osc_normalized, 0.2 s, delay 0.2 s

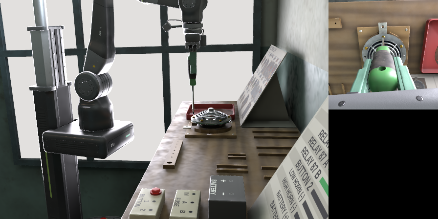R 508 -63 220, 0 0 -100, -28 96 0, 31. Base. Camera 893 -1253 378, -38 90 -23, 92 38 -4

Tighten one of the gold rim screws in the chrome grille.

[-0.005, 0.006, 0.003, 0.000, 0.001, 0.619, 0.61, 0.000, 0.000, 0.000]
